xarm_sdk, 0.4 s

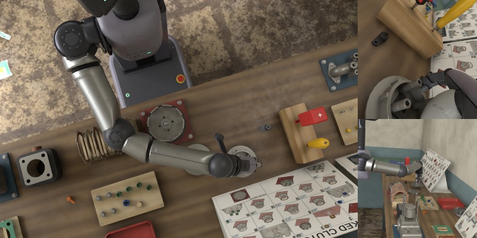R 535 212 51, 0 0 -100, 34 94 0, 70, tips 13 -1 105, 20 82 106, 5 82 106, -8 34 49. Base. Camera 451 16 1122, -11 3 -99, 30 95 0
arm.set_servo_cartesian([534.7, 211.5, 51.3, 180.0, 0.2, 160.1])
arm.set_gripper_position(743)
arm.move_thumb(13.0, -0.8, 104.8)
arm.move_index(20.0, 82.1, 105.6)
arm.move_middle(5.3, 82.4, 105.6)
arm.move_ring(-8.3, 33.7, 48.8)
base.move(0.0, 0.0, 0.0)

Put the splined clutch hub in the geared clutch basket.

arm.set_servo_cartesian([534.4, 211.6, 138.5, 179.9, 0.2, 160.1])
arm.set_gripper_position(587)
arm.move_thumb(14.8, 32.3, 102.7)
arm.move_index(18.8, 64.6, 106.7)
arm.move_middle(5.2, 66.1, 104.6)
arm.move_ring(-8.3, 34.7, 48.1)
base.move(0.1, 0.0, 0.0)
